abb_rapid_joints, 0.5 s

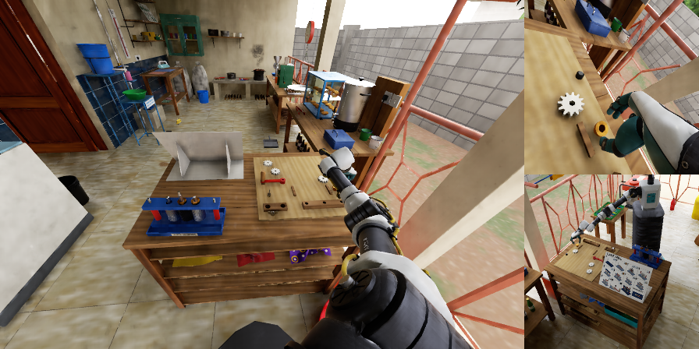R joints 23 59 50 21 -68 64, 340 -806 867, 1 0 -100, 0 -100 0, 44, tips 15 18 124, 24 76 126, 6 77 126, -10 40 66, -22 39 60. Torso joints 320. Base. Head -40 36. Camera 85 -63 1432, 59 -52 -62, -64 -76 3
MoveAbsJ [23.5,59.5,50.4,21.2,-68.3,63.6], vmax, fine, tool0;
g_MoveTo 44.0;
Set_thumb [14.9,17.5,124.3];
Set_index [23.9,76.5,125.7];
Set_middle [6.2,76.6,125.6];
Set_ring [-9.8,40.2,66.2];
Set_little [-21.5,39.1,59.7];
Set_torso [319.5];
Set_base [0.0,0.0,0.0];
Set_head [-40.1,35.5];

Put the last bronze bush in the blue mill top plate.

MoveAbsJ [26.3,56.3,45.1,17.6,-65.0,63.0], vmax, fine, tool0;
g_MoveTo 44.5;
Set_thumb [15.0,16.9,124.3];
Set_ring [-9.8,40.3,66.3];
Set_little [-21.3,39.1,59.7];
Set_base [0.1,-0.2,0.0];
